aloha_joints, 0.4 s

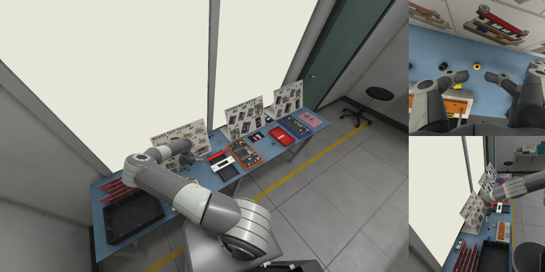R joints -51 88 -52 95 75 60 7, 582 91 52, 1 -1 -100, 39 -92 1, 30, tips 0 -28 158, 30 116 165, 0 26 160, -30 122 159. Torso joints 991. Base. Camera 14 134 1057, 62 -19 -76, -29 -96 0
[-0.891, 1.529, -0.916, 1.665, 1.302, 1.053, 0.125, 0.20, 0.000, -0.028, 0.158, 0.030, 0.116, 0.165, 0.000, 0.026, 0.160, -0.030, 0.122, 0.159, 0.991, 0.000, 0.000, 0.000]

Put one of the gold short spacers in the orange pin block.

[-0.879, 1.596, -0.902, 1.610, 1.342, 1.037, 0.140, 0.20, 0.000, -0.028, 0.158, 0.030, 0.121, 0.160, 0.000, 0.025, 0.160, -0.030, 0.125, 0.156, 0.995, 0.000, 0.000, 0.000]
